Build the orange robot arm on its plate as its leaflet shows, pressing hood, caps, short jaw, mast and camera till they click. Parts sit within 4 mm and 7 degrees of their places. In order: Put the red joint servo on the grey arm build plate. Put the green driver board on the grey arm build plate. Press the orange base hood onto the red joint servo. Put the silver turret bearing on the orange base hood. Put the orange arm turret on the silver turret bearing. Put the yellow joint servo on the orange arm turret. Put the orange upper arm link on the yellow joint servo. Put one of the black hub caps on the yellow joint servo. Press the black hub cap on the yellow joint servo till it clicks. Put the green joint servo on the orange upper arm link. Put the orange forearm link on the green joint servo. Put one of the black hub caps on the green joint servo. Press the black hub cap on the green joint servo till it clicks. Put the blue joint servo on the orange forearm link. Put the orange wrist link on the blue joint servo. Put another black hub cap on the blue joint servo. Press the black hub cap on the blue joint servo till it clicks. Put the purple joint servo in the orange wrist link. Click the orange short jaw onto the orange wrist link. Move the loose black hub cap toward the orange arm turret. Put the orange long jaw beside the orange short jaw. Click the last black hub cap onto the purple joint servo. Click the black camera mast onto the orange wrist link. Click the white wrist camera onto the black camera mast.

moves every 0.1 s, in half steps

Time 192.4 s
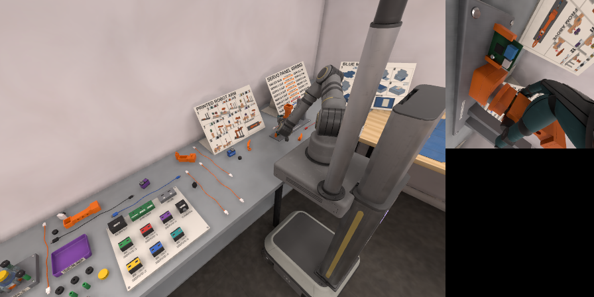C538 R576672528575529559439498579078t513494605i520585606m506584605e604593479

hold
Rt500502500m500497500
Rt500505500i500498500m500495500
Rm500495500
Rt500504500i500498499m500495500
Rt500504500i500497499m500495500
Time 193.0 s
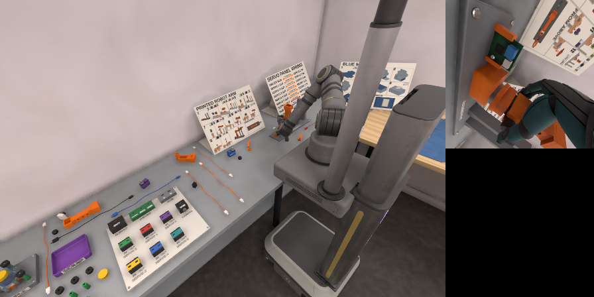C538 R576672528575529559439498579068t513499605i520582606m506578605e604593479

Rt500504500i500497500m500495500
Rt500504500i500495500m500495500
Rt500504500i500495500m500495500
Rt500504500m500495500
Rt500499500i500495500m500501500
Ri500495500m500501500
